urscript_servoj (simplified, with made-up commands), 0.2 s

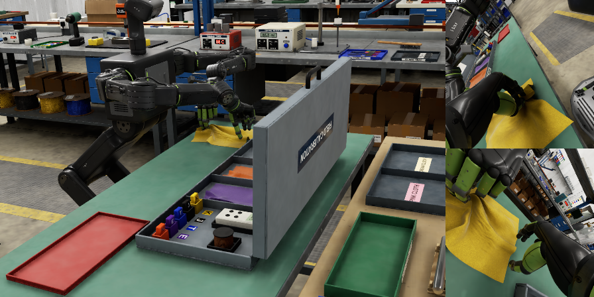R joints 97 38 -102 100 -62 40 133, 470 -20 44, 16 15 -97, -6 99 15, 55, tips 15 12 125, 24 82 126, 6 82 126, -10 40 66, -21 39 59. L joints 87 43 -88 136 76 -50 14, 302 2 42, 5 -10 -99, -13 99 -10, 0, tips 17 -46 121, 23 -58 125, 5 -54 123, -10 -43 56, -22 -42 51. Torso joints 297. Base. Camera 1285 -1774 679, -43 84 -34, 90 44 -5
right: servoj([1.6994, 0.6560, -1.7813, 1.7456, -1.0759, 0.6937, 2.3182])
right: rq_move(110)
right: set_thumb([0.015, 0.012, 0.125])
right: set_index([0.024, 0.082, 0.126])
right: set_middle([0.006, 0.082, 0.126])
right: set_ring([-0.010, 0.040, 0.066])
right: set_little([-0.021, 0.039, 0.059])
left: servoj([1.5100, 0.7478, -1.5424, 2.3688, 1.3258, -0.8658, 0.2441])
left: rq_move(255)
left: set_thumb([0.017, -0.046, 0.121])
left: set_index([0.023, -0.058, 0.125])
left: set_middle([0.005, -0.054, 0.123])
left: set_ring([-0.010, -0.043, 0.056])
left: set_little([-0.022, -0.042, 0.051])
set_torso([0.297])
set_base([0.000, 0.000, 0.0000])

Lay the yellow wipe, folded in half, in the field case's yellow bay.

right: servoj([1.7916, 0.5151, -1.8566, 1.7199, -1.1627, 0.6983, 2.4931])
right: rq_move(75)
right: set_thumb([0.015, 0.006, 0.124])
right: set_index([0.024, 0.088, 0.126])
right: set_middle([0.006, 0.089, 0.126])
left: servoj([1.5097, 0.7480, -1.5425, 2.3695, 1.3249, -0.8658, 0.2451])
left: set_thumb([0.019, -0.065, 0.112])
left: set_index([0.021, -0.044, 0.120])
left: set_middle([0.006, -0.043, 0.118])
left: set_little([-0.021, -0.041, 0.051])
set_base([0.000, 0.000, -0.0003])
